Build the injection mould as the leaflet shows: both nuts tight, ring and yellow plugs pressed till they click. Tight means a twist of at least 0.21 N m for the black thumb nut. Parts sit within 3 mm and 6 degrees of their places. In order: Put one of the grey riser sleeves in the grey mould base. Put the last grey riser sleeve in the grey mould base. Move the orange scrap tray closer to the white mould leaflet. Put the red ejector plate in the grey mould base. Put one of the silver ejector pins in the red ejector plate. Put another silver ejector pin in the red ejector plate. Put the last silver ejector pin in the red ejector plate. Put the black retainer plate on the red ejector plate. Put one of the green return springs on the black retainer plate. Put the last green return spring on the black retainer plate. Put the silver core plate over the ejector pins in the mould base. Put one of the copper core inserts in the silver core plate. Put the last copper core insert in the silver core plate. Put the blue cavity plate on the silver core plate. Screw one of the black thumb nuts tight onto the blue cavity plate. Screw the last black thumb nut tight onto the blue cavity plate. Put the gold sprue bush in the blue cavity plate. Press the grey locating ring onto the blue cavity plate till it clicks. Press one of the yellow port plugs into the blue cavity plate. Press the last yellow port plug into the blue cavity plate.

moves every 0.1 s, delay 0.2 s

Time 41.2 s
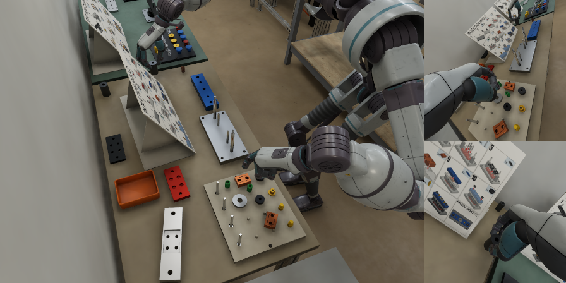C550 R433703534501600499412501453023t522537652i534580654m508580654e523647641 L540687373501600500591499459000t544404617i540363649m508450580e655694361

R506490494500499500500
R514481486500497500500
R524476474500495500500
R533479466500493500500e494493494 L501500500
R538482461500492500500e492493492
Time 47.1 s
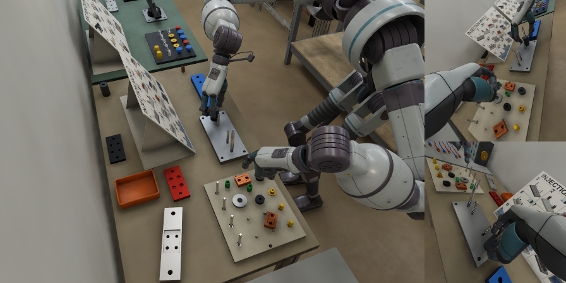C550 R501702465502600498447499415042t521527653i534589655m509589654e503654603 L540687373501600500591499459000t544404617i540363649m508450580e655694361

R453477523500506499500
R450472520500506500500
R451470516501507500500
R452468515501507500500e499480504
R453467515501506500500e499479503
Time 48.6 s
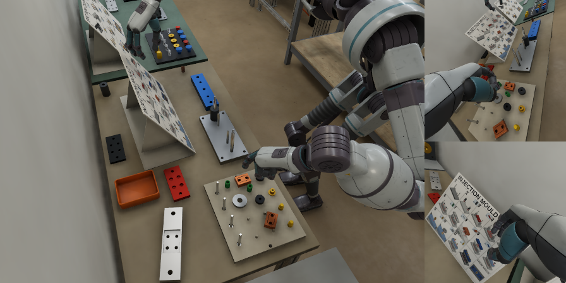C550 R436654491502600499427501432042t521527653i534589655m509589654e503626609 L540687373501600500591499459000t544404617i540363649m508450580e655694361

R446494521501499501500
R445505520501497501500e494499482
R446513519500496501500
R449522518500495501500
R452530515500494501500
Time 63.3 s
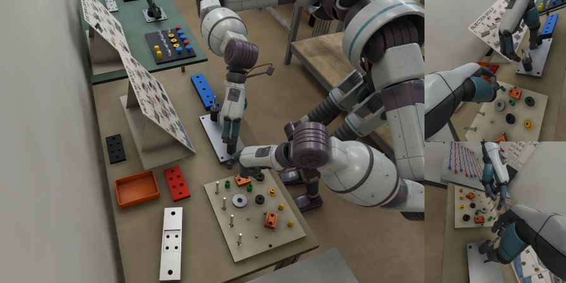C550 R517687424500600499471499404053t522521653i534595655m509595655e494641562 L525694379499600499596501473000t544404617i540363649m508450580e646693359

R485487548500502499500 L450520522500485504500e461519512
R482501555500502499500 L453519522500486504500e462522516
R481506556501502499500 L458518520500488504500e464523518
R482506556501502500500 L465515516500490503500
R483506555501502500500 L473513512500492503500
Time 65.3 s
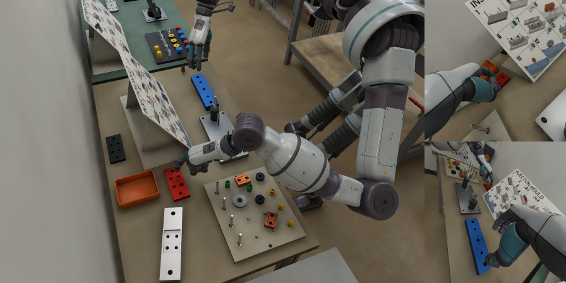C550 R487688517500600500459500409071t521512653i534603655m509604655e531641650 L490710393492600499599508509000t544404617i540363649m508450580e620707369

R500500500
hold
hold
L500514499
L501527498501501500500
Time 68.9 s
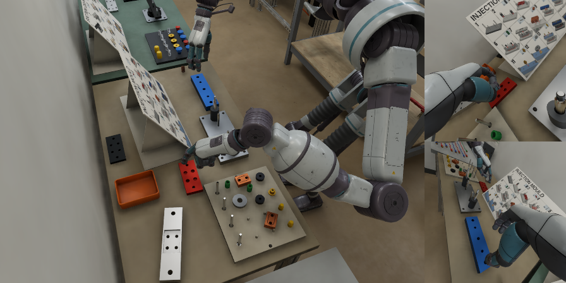C550 R487688517500600501458501409071t521512653i534603655m509604655e531641650 L492704392493600500600507495000t544404617i540364649m508450580e618702365

L452501469500518501500
L455502471500517501500
L463507477500513501500
L474515483500510501500
L486522491
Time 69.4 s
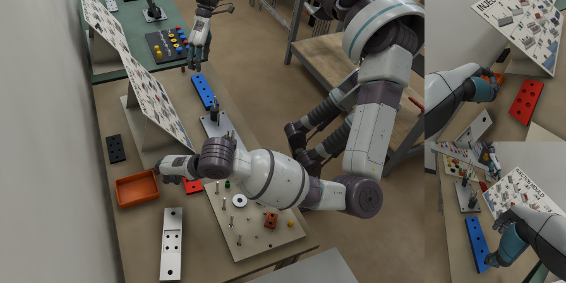C550 R486688517500600501458501409071t521512653i534603655m509604655e531641650 L468705376494600503593507465000t544404617i540364649m508450580e597695366

L494524495499502501500
L501522500
L505516502500500501500
L508508503
L509504503
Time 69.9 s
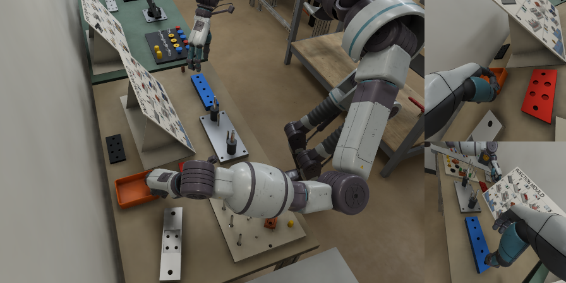C550 R487688517500600501458501409071t521512653i534603655m509604655e531641650 L463715373493600503591508458000t544404617i540364649m508450580e595698368

L509500503
L509500503
L506500502
hold
hold
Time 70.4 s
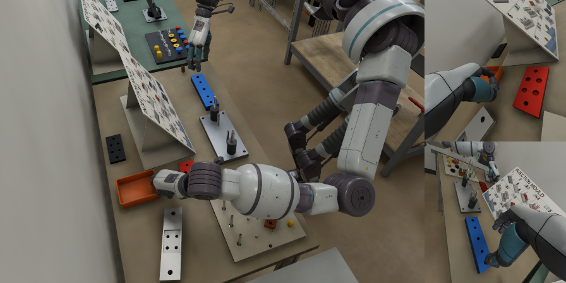C550 R487688517500600500458500409071t521512653i534603655m509604655e531641650 L468717375493600504591508459000t544404617i540364649m508450580e600699367

hold
L504500502
L509500503
L512500504
L511500504
L510500504
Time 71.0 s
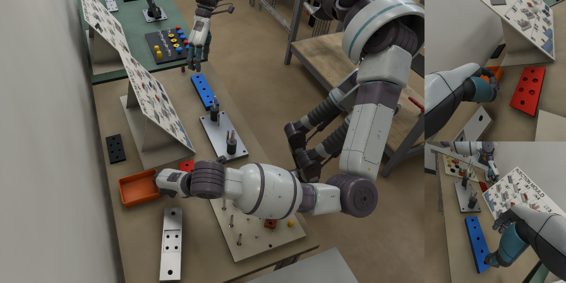C550 R486688517500600501458501409071t521512653i534603655m509604655e531641650 L470717376493600504591508459000t544404617i540364649m508450580e603699367

L509500503
L506500502
hold
hold
hold
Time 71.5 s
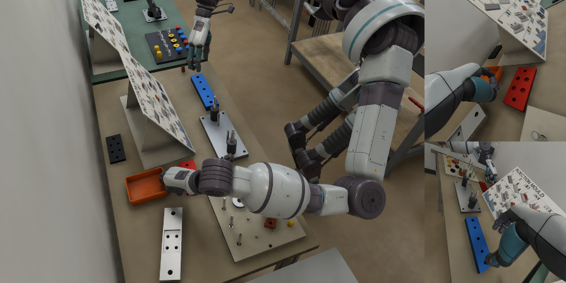C550 R487688517500600500458500409071t521512653i534603655m509604655e531641650 L474717377493600504591508459000t544404617i540364649m508450580e607700366

L498490500
L494479500
L486473502500502500500
L478477505500504500500
L465486508500506500500
L454495511500508500500
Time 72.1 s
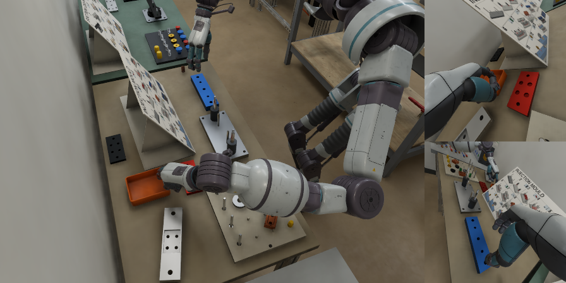C550 R487688517500600501458501409071t521512653i534603655m509604655e531641650 L471709378493600504590508457000t544404617i540364649m508450580e599696366

L447501513500510500500
L446502515499511500500
L449503519499510500500
L452504524499509501500
L459506527499507501500
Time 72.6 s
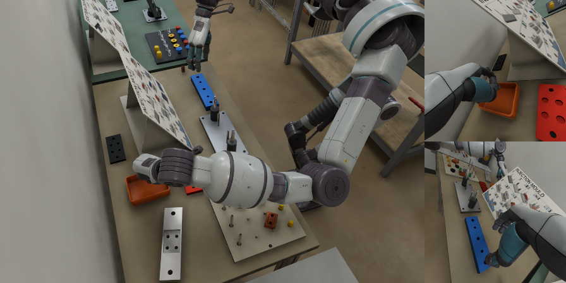C550 R486688517500600501458501409071t521512653i534603655m509604655e531641650 L447707383494600505582508443000t544404617i540364649m508450580e571690376

L465507528500506501500
L474506525500504501500
L480505521500503501500
L487504515499502501500
L491503511
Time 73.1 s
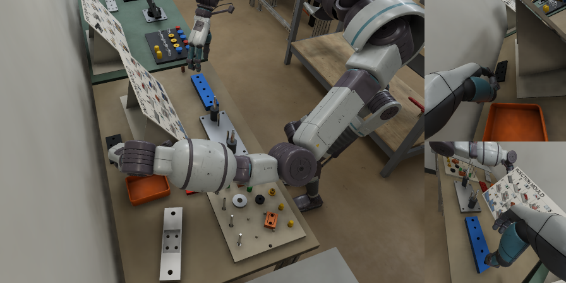C550 R486688518500600501458501409071t521512653i534603655m509604655e531641650 L429710396495600506575508435000t544404617i540364649m508450580e555685388

L496501506
hold
hold
hold
hold
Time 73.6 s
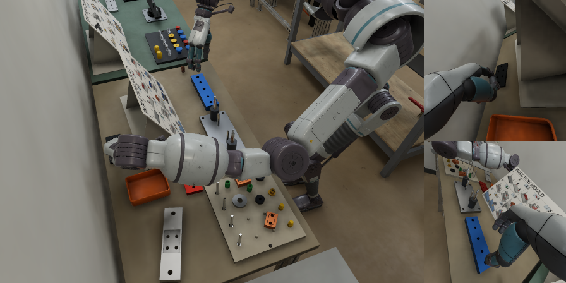C550 R486688517500600501458501409071t521512653i534603655m509604655e531641650 L426711399494600506574508434000t544404617i540364649m508450580e553685390

L499514501
L499527502
L499531502
L499520500
L500510500
L501509500
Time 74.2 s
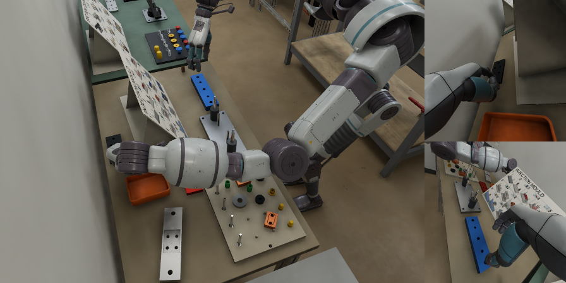C550 R486688517500600501458501409071t521512653i534603655m509604655e531641650 L425719400494600506574509434000t544404617i540363649m508450580e554688391

L498507496
L497507491i500503502
L496506487
L497505486
L497505485i497507503
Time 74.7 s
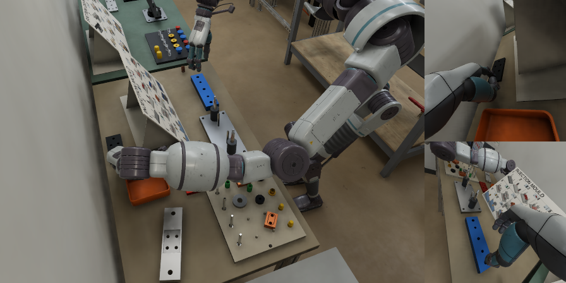C550 R487688518500600501458500409071t521512653i534603655m509604655e531641650 L425720398493599508574511434000t544404617i542359648m508450580e553688392

L497505485i497508504
L496505485i497509504
L497505485i497509504
L497505486i496511504
L497505487i496512504
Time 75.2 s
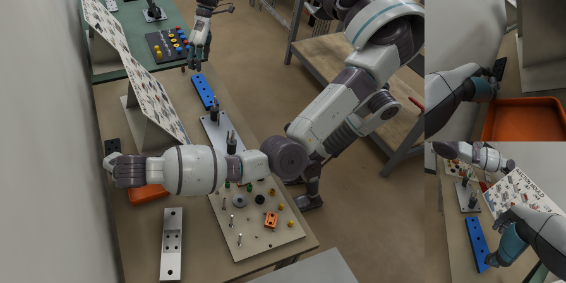C550 R487688518500600500458500409071t521512653i534603655m509604655e531641650 L424720391493599508574511433000t544404617i542359648m508450580e551684391

L498506491i496512504
Li497511504
hold
Li498511504
hold
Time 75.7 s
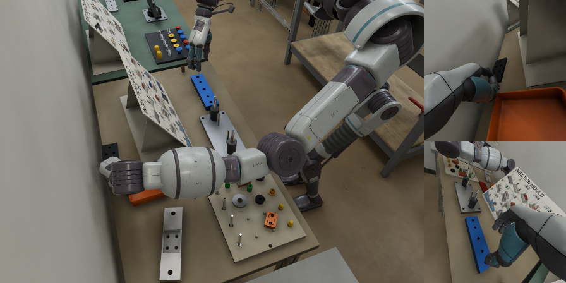C550 R487688518500600500458500409071t521512653i534603655m509604655e531641650 L423720388492599508574511434000t544404617i540362649m508450580e550682391

L501507493497501498500
L503506484497503497500
L504506477496504497500i498512504
L505506474496503497500
L507506473496503497500
L510506469i498513504
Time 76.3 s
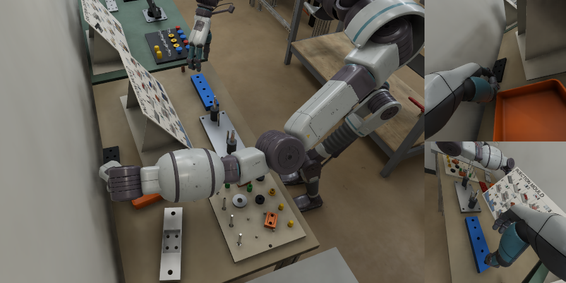C550 R487688518500600500458500409071t521512653i534603655m509604655e531641650 L424720381493599507571510430000t544404617i540362649m508450580e548677390

L511507467
L512507467
L512507467497499497500
L512507468i498513503
L512507467497498497500
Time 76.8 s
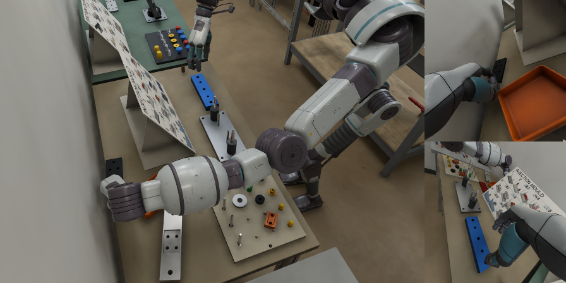C550 R487688518500600500458500409071t521512653i534603655m509604655e531641650 L429719367494600507570509429000t544404617i540363650m508450580e548672387

L513508467497497498500
L515508467497495498500
L517509468497493498500
L518508469497490498500i497511504
L518508472497489498500i497511504
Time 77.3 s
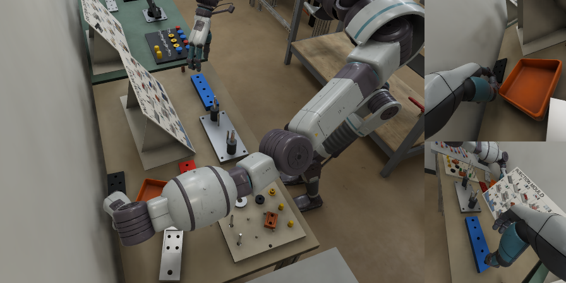C550 R487688518500600500458500409071t521512653i534603655m509604655e531641650 L435719353493600507574510434000t544404616i540365649m508450580e552670382

L518509474497488498500
L518509475497488498500i498510503
L518509474497488498500t500502502e528513483
L518510474498488498500
L518510474498488498500
